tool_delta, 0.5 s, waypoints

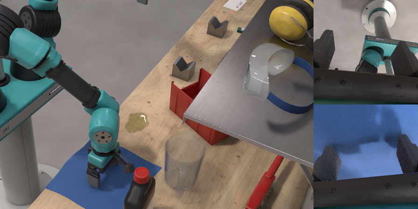R -76 1138 971, 0 100 0, -49 0 -87, 94. L 39 816 1507, 0 100 0, -50 0 -87, 94. Camera 2061, 5 66 75, 100 -8 0

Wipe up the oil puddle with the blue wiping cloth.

R500500523500500500500 L500500500
